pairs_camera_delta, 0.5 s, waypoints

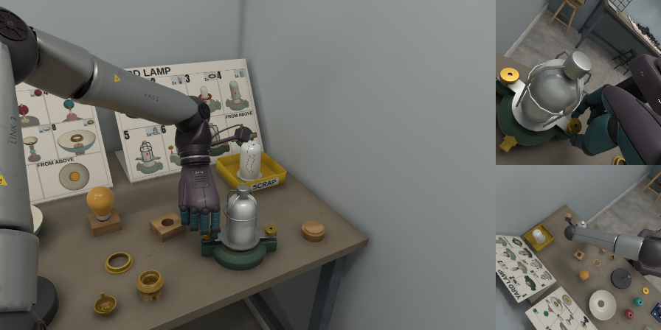R -82 134 747, -6 86 50, 26 50 -83, 9, tips 9 30 124, 21 63 126, 6 45 70, -10 42 61, -22 41 56. Camera 558, 6 -86 -50

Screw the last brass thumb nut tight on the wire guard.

position x=+0 y=+0 z=+0 grip=+6 thumb thumb_x=+8 thumb_y=-5 thumb_z=+0 index index_x=-7 index_y=+6 index_z=+0 middle middle_x=+0 middle_y=+0 middle_z=-1 little little_x=+0 little_y=+0 little_z=+0
